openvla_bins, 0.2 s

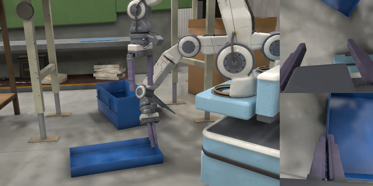R 63 223 1248, 17 93 -34, -97 10 -23, 3. L 6 -28 979, 3 96 27, 66 -22 72, 80. Camera 580, -3 -96 -27

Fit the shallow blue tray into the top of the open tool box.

127 122 127 128 128 128 0 128 128 128 128 128 128 255
